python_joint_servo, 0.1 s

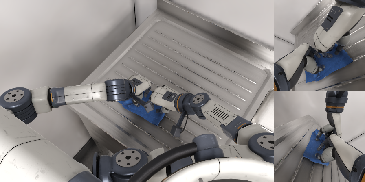R joints 57 96 -94 112 152 -22 -90, 350 -285 20, 18 18 -97, 66 70 25, 1, tips 15 35 124, 16 59 125, 6 44 75, -10 40 66, -21 39 59. L joints 71 -15 -93 72 42 -63 55, 392 -242 26, 0 1 -100, -74 67 1, 17, tips 15 -24 124, 15 -69 125, 7 -44 75, -10 -40 66, -21 -39 59. Torso joints 626. Camera -58 -207 846, 51 -2 -86, -13 -99 -5
right.servo_j([0.992, 1.674, -1.636, 1.950, 2.647, -0.378, -1.573])
right.gripper.move(0.001)
right.move_thumb(0.015, 0.035, 0.124)
right.move_index(0.016, 0.059, 0.125)
right.move_middle(0.006, 0.044, 0.075)
right.move_ring(-0.010, 0.040, 0.066)
right.move_little(-0.021, 0.039, 0.059)
left.servo_j([1.231, -0.264, -1.629, 1.265, 0.734, -1.097, 0.960])
left.gripper.move(0.017)
left.move_thumb(0.015, -0.024, 0.124)
left.move_index(0.015, -0.069, 0.125)
left.move_middle(0.007, -0.044, 0.075)
left.move_ring(-0.010, -0.040, 0.066)
left.move_little(-0.021, -0.039, 0.059)
torso.move(0.626)

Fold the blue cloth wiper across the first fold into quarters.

right.servo_j([0.992, 1.672, -1.638, 1.948, 2.651, -0.378, -1.578])
right.gripper.move(0.004)
right.move_thumb(0.015, 0.033, 0.125)
right.move_index(0.016, 0.060, 0.125)
right.move_little(-0.021, 0.039, 0.060)
left.servo_j([1.225, -0.266, -1.632, 1.256, 0.730, -1.090, 0.958])
left.gripper.move(0.018)
left.move_thumb(0.015, -0.025, 0.124)
left.move_index(0.015, -0.070, 0.125)
left.move_middle(0.006, -0.044, 0.074)
left.move_ring(-0.010, -0.040, 0.065)
left.move_little(-0.022, -0.039, 0.060)
